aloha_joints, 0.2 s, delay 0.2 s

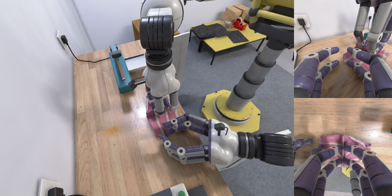R joints 97 12 -89 53 -85 93 -29, 903 -123 920, 1 6 -100, -33 -94 -6, 0, tips 29 -11 236, 29 14 235, -29 11 235, -29 -13 235. L joints 63 29 -66 82 -90 21 -118, 973 -9 906, 55 -80 -24, -83 -56 -5, 28, tips 29 27 234, 29 -27 235, -29 -27 235, -29 27 235. Torso joints 530. Camera 1152 145 1469, -34 -51 -79, -76 64 -8
[1.107, 0.514, -1.159, 1.431, -1.572, 0.370, -2.053, 0.14, 0.029, 0.027, 0.234, 0.029, -0.027, 0.235, -0.029, -0.027, 0.235, -0.029, 0.027, 0.235, 1.685, 0.210, -1.546, 0.930, -1.476, 1.624, -0.504, 0.00, 0.029, -0.011, 0.236, 0.029, 0.014, 0.235, -0.029, 0.011, 0.235, -0.029, -0.013, 0.235, 0.530]

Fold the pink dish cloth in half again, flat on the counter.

[1.117, 0.562, -1.189, 1.478, -1.804, 0.328, -1.785, 0.14, 0.029, 0.027, 0.234, 0.029, -0.027, 0.234, -0.029, -0.027, 0.235, -0.029, 0.027, 0.234, 1.672, 0.121, -1.578, 0.822, -1.501, 1.636, -0.519, 0.00, 0.030, 0.021, 0.219, 0.029, -0.030, 0.211, -0.029, -0.031, 0.211, -0.029, 0.030, 0.211, 0.530]
